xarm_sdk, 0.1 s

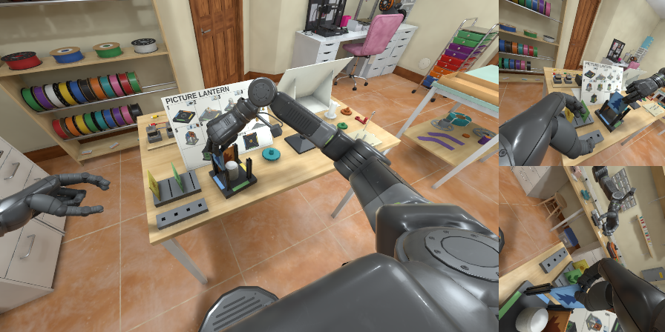R 491 -105 1064, 33 16 -93, -25 96 8, 0, tips 15 41 124, 23 54 125, 6 54 125, -10 43 56, -22 42 50. L 402 197 1110, -7 -82 -57, -100 9 0, 50, tips 15 -15 124, 24 -79 126, 6 -80 125, -10 -40 67, -22 -39 60. Base. Head -23 48. Camera 65 -29 1466, 61 -26 -75, -38 -92 0
right.set_servo_cartesian([491.1, -104.9, 1064.2, 174.9, 20.8, -167.3])
right.set_gripper_position(0)
right.move_thumb(15.2, 40.9, 124.1)
right.move_index(22.8, 53.7, 124.7)
right.move_middle(5.8, 53.9, 124.8)
right.move_ring(-10.1, 43.2, 55.6)
right.move_little(-22.0, 41.8, 50.4)
left.set_servo_cartesian([402.0, 196.9, 1110.5, -179.8, -55.3, -95.4])
left.set_gripper_position(442)
left.move_thumb(15.3, -14.7, 124.5)
left.move_index(23.6, -79.5, 125.8)
left.move_middle(6.2, -79.8, 125.2)
left.move_ring(-9.7, -39.9, 66.5)
left.move_little(-21.6, -38.6, 59.9)
base.move(0.0, 0.0, 0.0)
head.move(-22.5, 48.1)

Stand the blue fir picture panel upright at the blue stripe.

right.set_servo_cartesian([491.3, -106.0, 1036.6, 174.9, 20.8, -167.4])
right.move_thumb(18.3, 57.8, 117.3)
right.move_index(21.1, 44.5, 120.7)
right.move_middle(5.6, 45.4, 120.2)
right.move_ring(-10.4, 42.6, 55.8)
right.move_little(-21.2, 41.0, 51.1)
left.set_servo_cartesian([402.1, 196.9, 1110.5, -179.8, -55.3, -95.4])
left.set_gripper_position(444)
left.move_thumb(15.4, -14.4, 124.5)
left.move_middle(6.2, -79.3, 124.4)
left.move_ring(-9.7, -40.0, 66.6)
left.move_little(-21.4, -38.6, 60.0)
base.move(0.1, 0.0, 0.0)
